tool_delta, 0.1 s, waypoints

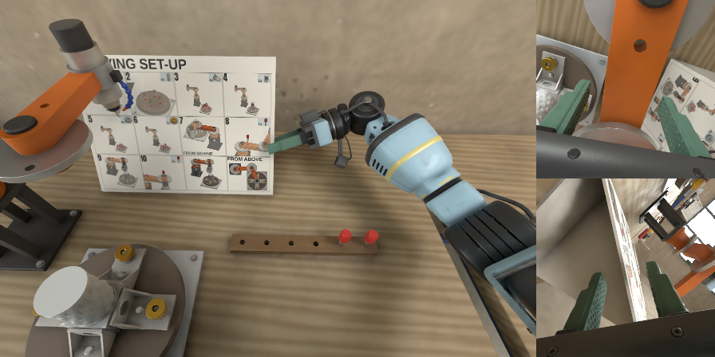R 11 358 398, -94 30 -15, -2 -50 -87, 44. L -398 215 230, 1 100 0, -6 0 100, 72. Base. Head 0 50. Camera 467, 0 77 64, 100 0 0

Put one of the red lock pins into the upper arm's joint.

R508504475501499499500 L510480477500500499500 B500500501 E501500
